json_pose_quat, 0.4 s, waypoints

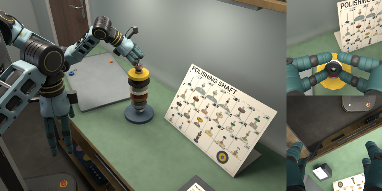R 335 -333 353, 0 0 -100, 0 100 0, 112, tips 19 -66 131, 19 66 131, -19 66 131, -19 -66 131. L 630 84 316, 71 5 -71, 7 -100 0, 6, tips 19 12 107, 19 -11 107, -19 -18 109, -19 16 107. Base. Camera 453 -816 812, 16 78 -60, 98 -20 0
{"right": {"position": [0.335, -0.333, 0.353], "rotation": [0.001, 0.000, 1.000, 0.000], "gripper": 0.112, "thumb": [0.019, -0.066, 0.131], "index": [0.019, 0.066, 0.131], "middle": [-0.019, 0.066, 0.131], "ring": [-0.019, -0.066, 0.131]}, "left": {"position": [0.630, 0.084, 0.316], "rotation": [0.013, -0.923, -0.033, -0.383], "gripper": 0.006, "thumb": [0.019, 0.012, 0.107], "index": [0.019, -0.011, 0.107], "middle": [-0.019, -0.018, 0.109], "ring": [-0.019, 0.016, 0.107]}, "base": [0.000, 0.000, 0.000]}

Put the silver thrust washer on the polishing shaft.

{"right": {"position": [0.340, -0.333, 0.352], "rotation": [-0.001, 0.000, 1.000, 0.000]}, "left": {"position": [0.638, 0.085, 0.299], "rotation": [0.014, -0.923, -0.034, -0.382], "gripper": 0.005, "index": [0.019, -0.011, 0.106], "middle": [-0.019, -0.012, 0.106], "ring": [-0.019, 0.011, 0.106]}}
